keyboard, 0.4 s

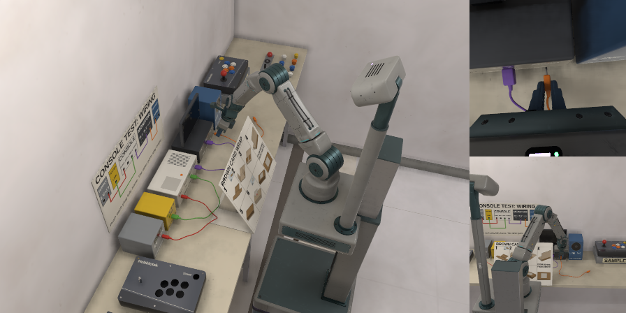R -59 1450 1551, -34 93 10, 28 0 96, 11. Base. Camera 1505, 1 72 69, 100 -1 0

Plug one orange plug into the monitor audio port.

> a1 w1 x6
